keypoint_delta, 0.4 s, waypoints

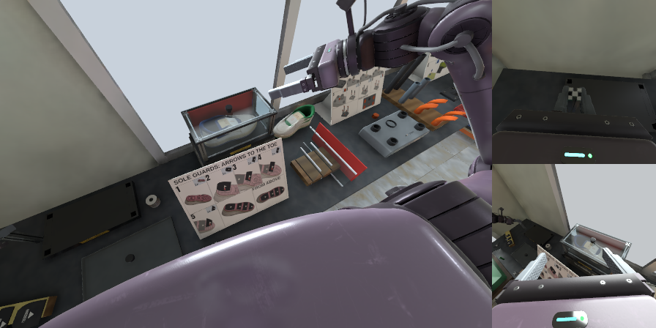R 88 247 386, -79 54 30, 40 7 92, 110. L -761 579 108, -34 66 67, 89 -1 45, 20. Base. Camera 1625, 0 85 53, 100 0 0

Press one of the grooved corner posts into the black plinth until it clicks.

R501500500499500500499500501 L488499498480500489515500507 B500500500
